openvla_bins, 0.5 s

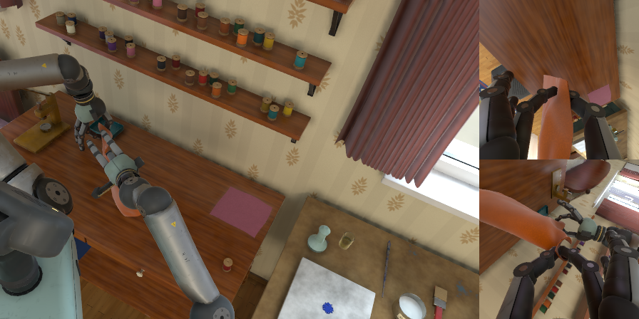R -354 -4 1092, -47 -36 81, -46 -68 -57, 0, tips 0 -6 145, 23 78 145, 0 6 149, -23 78 145. L -459 -87 1279, 6 65 76, 84 -44 31, 0, tips 0 9 146, 23 -78 145, 0 -9 148, -23 -77 145. Camera 2016, 15 -68 -72

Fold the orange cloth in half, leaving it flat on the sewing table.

126 129 128 124 124 137 0 128 128 128 128 128 128 128 128 128 128 128 128 127 126 128 132 129 132 0 128 128 128 128 128 128 128 128 128 128 128 128
